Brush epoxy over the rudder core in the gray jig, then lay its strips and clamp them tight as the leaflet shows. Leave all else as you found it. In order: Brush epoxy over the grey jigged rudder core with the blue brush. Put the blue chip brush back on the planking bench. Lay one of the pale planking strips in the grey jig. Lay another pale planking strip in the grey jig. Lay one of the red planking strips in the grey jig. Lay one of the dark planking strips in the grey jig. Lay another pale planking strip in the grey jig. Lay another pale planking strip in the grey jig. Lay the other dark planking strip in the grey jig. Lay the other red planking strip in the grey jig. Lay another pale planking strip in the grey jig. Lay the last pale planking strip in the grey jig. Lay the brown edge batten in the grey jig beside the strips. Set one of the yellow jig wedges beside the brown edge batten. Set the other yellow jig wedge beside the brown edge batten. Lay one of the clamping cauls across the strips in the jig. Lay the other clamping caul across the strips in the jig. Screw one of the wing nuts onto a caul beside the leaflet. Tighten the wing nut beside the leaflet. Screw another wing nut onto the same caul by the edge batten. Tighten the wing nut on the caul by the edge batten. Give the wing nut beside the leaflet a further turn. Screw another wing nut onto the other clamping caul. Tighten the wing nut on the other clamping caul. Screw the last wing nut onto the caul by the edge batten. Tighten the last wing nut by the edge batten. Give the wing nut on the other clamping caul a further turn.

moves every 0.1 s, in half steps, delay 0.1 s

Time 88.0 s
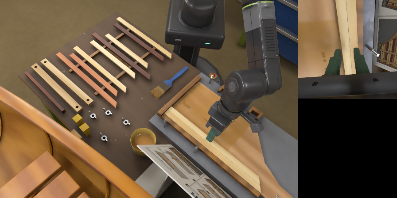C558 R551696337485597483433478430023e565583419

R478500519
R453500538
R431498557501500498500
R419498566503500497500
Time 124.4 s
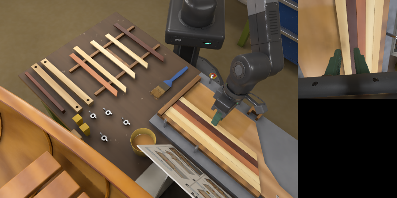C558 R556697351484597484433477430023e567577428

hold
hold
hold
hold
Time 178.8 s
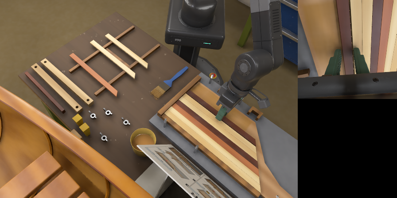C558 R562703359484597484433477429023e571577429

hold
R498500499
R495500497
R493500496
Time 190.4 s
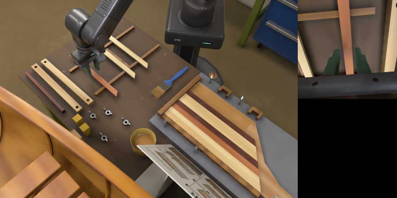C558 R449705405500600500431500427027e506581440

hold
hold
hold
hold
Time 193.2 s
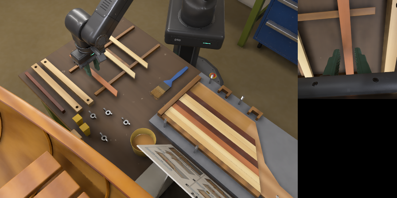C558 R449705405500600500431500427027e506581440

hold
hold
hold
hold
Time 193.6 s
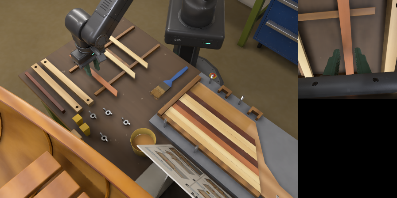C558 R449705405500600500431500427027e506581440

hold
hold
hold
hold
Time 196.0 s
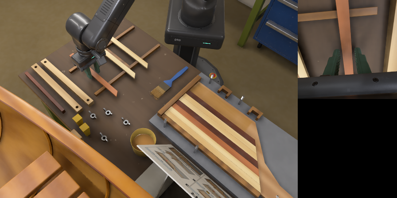C558 R449708405500600500431500427027e504583438

hold
R502498501500500500500
hold
hold
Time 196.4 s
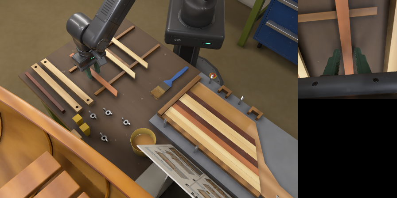C558 R449708405500600500431500428027e504583438

hold
hold
hold
hold
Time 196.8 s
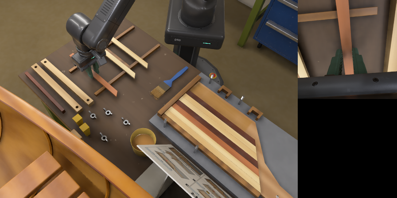C558 R449708405500600500431500428018e504583438

hold
hold
hold
hold
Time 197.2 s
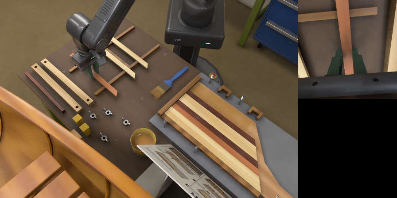C558 R449708405500600500431500428017e504583438

hold
hold
hold
hold
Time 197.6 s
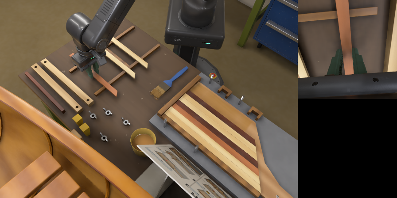C558 R449708405500600500431500428017e504583438

hold
hold
hold
hold
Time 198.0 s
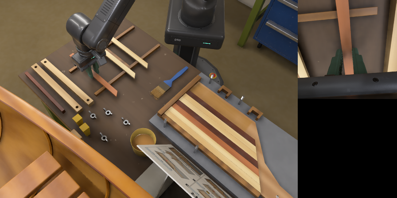C558 R449708405500600500431500428017e504583438

hold
hold
hold
hold
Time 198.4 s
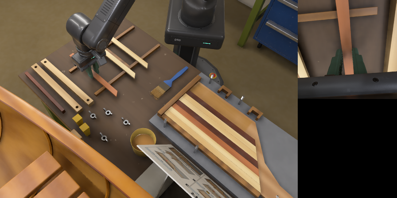C558 R449708405500600500431500428017e504583438

R516476498
R531452491
R553440483
R572444476499500502500
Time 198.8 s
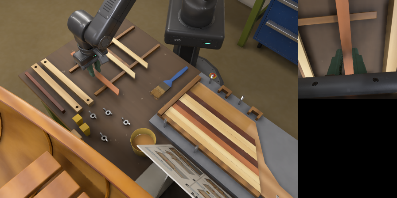C558 R453702404500600500431500428017e511578441

R587460469497500503500
R593476468495500504500
R597490467495500504500
R599496466495500504500
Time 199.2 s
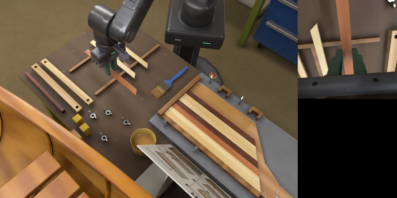C558 R472695397497600497431496428017e525571443

R599498466495500504500
R597498467495500504500
R597498467
R597498467497498503500
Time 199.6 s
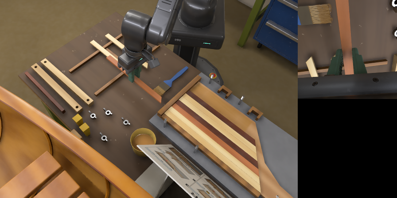C558 R493695389494600494431491428017e537569443

R599498466495498504500
R599500466495500504500
R597500467495500504500
R597498467495500504500
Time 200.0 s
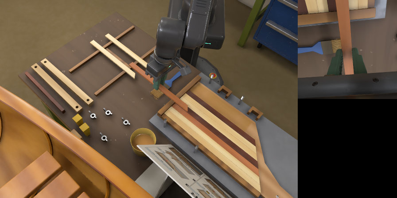C558 R514695381490599491432487428017e547568442

R597498467494500502500
R596498465494500502500
R596498465495500504500
R597498467495500504500
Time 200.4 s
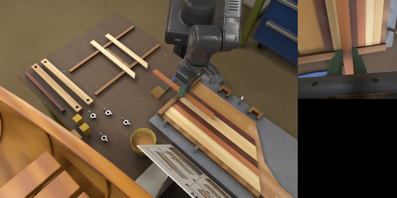C558 R533694374488599488432483429017e555568441

R595500467495500504500
R593502468
R587508469496500501500
R574516475
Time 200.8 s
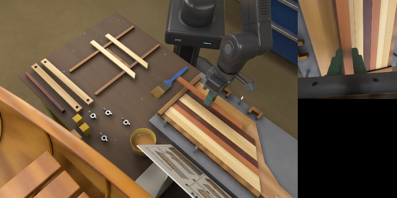C558 R556695366485598485432479429017e568571437

R551520484
R527520492
R510512497
R502502501500498500500
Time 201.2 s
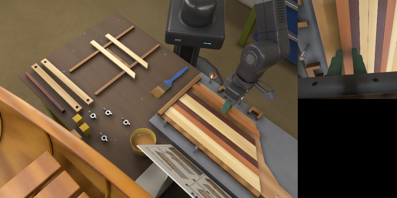C558 R566699362485597484432478430017e572574433

R499498502
hold
hold
hold
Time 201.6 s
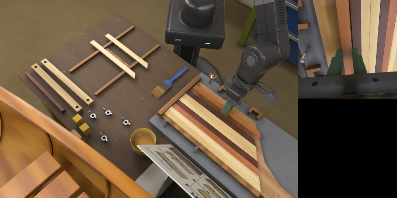C558 R566700362485597484433478429017e572574433

R497498503
hold
R497498503
hold
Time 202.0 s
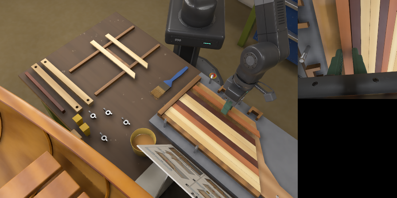C558 R566700362485597484433478429017e572574433

hold
hold
hold
hold
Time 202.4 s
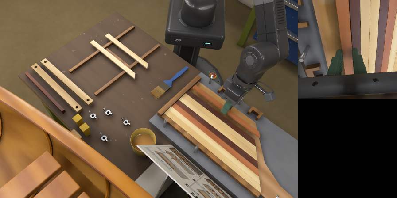C558 R566699362485597484433478429017e572574433

hold
hold
hold
hold
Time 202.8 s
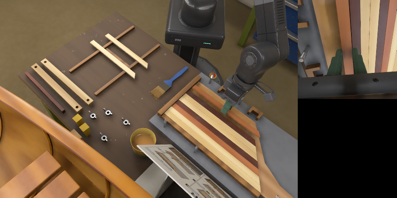C558 R566699362485597484433478429017e572574433

hold
hold
hold
hold
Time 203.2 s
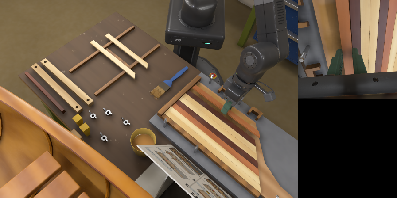C558 R566699362485597484433478429017e572574433

hold
hold
hold
hold
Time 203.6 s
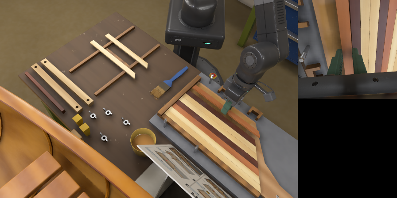C558 R566699362485597484433478429017e572574433

hold
hold
hold
hold
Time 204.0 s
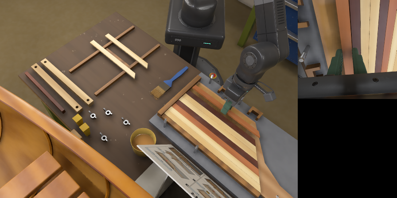C558 R566699362485597484433478429017e572574433

hold
hold
hold
hold
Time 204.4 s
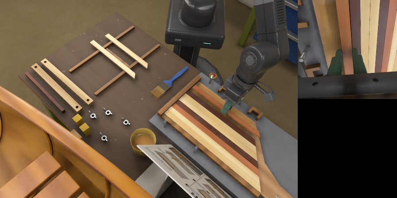C558 R566699362485597484433478429017e572574433

hold
hold
hold
hold
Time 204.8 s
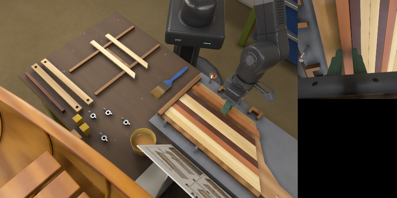C558 R566699362485597484433478429017e572574433

hold
hold
hold
hold
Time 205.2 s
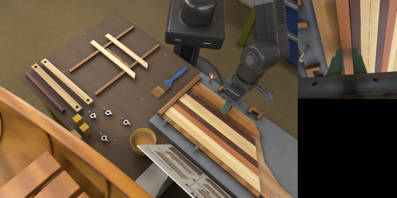C558 R566699362485597484433478429017e572574433

hold
hold
hold
hold
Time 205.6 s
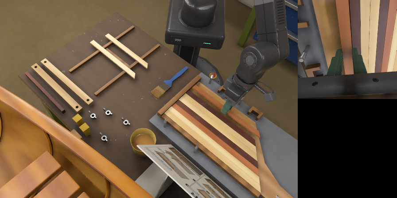C558 R566699362485597484433478429017e572574433

hold
hold
hold
hold
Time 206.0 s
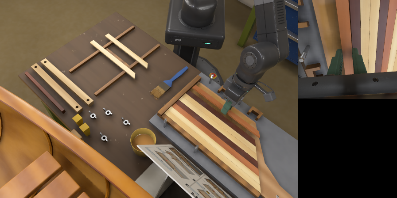C558 R566699362485597484433478429017e572574433

hold
hold
hold
hold
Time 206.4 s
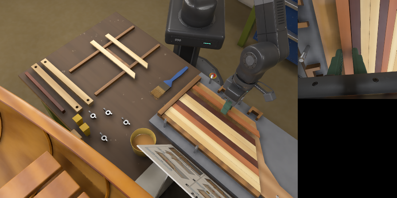C558 R566699362485597484433478429017e572574433

hold
hold
hold
hold
